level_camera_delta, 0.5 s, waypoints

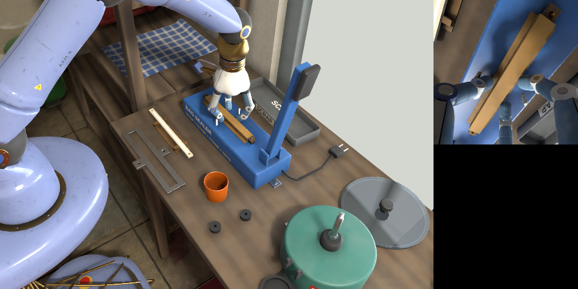R 34 683 756, -1 100 1, 82 1 57, 37, tips 0 -27 146, 23 13 146, -23 13 147. Base. Camera 1562, 0 73 69, 100 0 0

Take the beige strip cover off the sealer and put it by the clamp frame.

R500500500500500500472t500508499i493496499m508495499 B500500500
